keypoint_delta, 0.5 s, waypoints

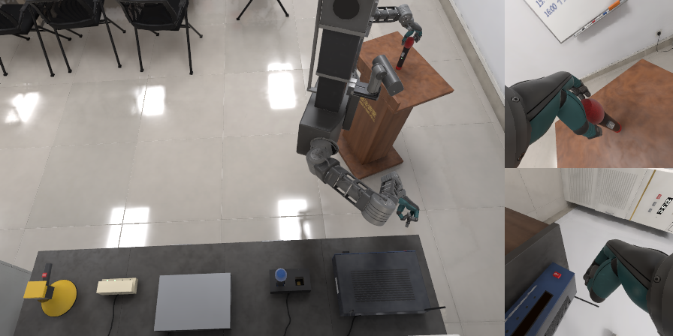R 646 1552 562, -17 40 -90, 98 16 -11, 0, tips 21 44 80, 17 48 125, 6 44 74, -10 40 66. L 845 1382 1622, -1 100 -1, -96 -1 -29, 70, tips 15 -4 124, 21 -89 126, 4 -89 126, -12 -90 122. Base. Camera 1716, -5 87 50, 100 6 0

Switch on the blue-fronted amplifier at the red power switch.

R504560447t500500500i500499500m500500500r500500500 L477420481490499495510499501t500505500i500495500m500495500r500494500 B500500500
